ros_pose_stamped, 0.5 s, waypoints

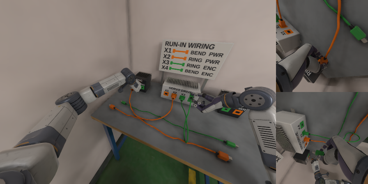R 595 -157 177, 64 76 -11, -9 -6 -99, 5, tips 16 32 125, 16 59 126, 6 45 63, -10 43 56, -22 42 51. L 740 244 65, 66 48 -58, -8 81 58, 8, tips 15 -31 124, 15 -63 125, 7 -45 63, -10 -43 56, -22 -41 51. Base. Head 16 36. Camera 134 24 497, 78 22 -59, 28 -96 0
right_pose: {position: {x: 0.5951, y: -0.1565, z: 0.1769}, orientation: {x: -0.696, y: 0.263, z: -0.219, w: 0.632}}
right_gripper: {position: 0.0052}
right_thumb: {thumb_x: 0.0161, thumb_y: 0.0317, thumb_z: 0.1247}
right_index: {index_x: 0.0156, index_y: 0.0589, index_z: 0.1257}
right_middle: {middle_x: 0.0064, middle_y: 0.0448, middle_z: 0.0626}
right_ring: {ring_x: -0.0102, ring_y: 0.0432, ring_z: 0.0555}
right_little: {little_x: -0.0222, little_y: 0.0421, little_z: 0.0505}
left_pose: {position: {x: 0.7405, y: 0.2443, z: 0.0646}, orientation: {x: 0.074, y: 0.886, z: 0.301, w: 0.345}}
left_gripper: {position: 0.0078}
left_thumb: {thumb_x: 0.0154, thumb_y: -0.0313, thumb_z: 0.1238}
left_index: {index_x: 0.0152, index_y: -0.0634, index_z: 0.1247}
left_middle: {middle_x: 0.0069, middle_y: -0.0448, middle_z: 0.0628}
left_ring: {ring_x: -0.0100, ring_y: -0.0431, ring_z: 0.0559}
left_little: {little_x: -0.0216, little_y: -0.0415, little_z: 0.0509}
base: {forward: 0.0000, left: 0.0000, turn_left: 0.000}
head: {pan: 0.281, tilt: 0.629}

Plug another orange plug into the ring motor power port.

right_pose: {position: {x: 0.5957, y: -0.1568, z: 0.1764}, orientation: {x: -0.699, y: 0.261, z: -0.221, w: 0.628}}
right_gripper: {position: 0.0000}
right_thumb: {thumb_x: 0.0175, thumb_y: 0.0507, thumb_z: 0.1187}
right_index: {index_x: 0.0188, index_y: 0.0403, index_z: 0.1185}
right_middle: {middle_x: 0.0064, middle_y: 0.0448, middle_z: 0.0628}
right_ring: {ring_x: -0.0103, ring_y: 0.0434, ring_z: 0.0553}
right_little: {little_x: -0.0218, little_y: 0.0422, little_z: 0.0506}
left_pose: {position: {x: 0.7385, y: 0.2437, z: 0.0646}, orientation: {x: 0.163, y: 0.829, z: 0.425, w: 0.325}}
left_gripper: {position: 0.0000}
left_thumb: {thumb_x: 0.0197, thumb_y: -0.0667, thumb_z: 0.1068}
left_index: {index_x: 0.0225, index_y: -0.0291, index_z: 0.1072}
left_middle: {middle_x: 0.0069, middle_y: -0.0449, middle_z: 0.0628}
left_ring: {ring_x: -0.0101, ring_y: -0.0434, ring_z: 0.0556}
left_little: {little_x: -0.0208, little_y: -0.0406, little_z: 0.0515}
base: {forward: 0.0000, left: -0.0002, turn_left: 0.000}
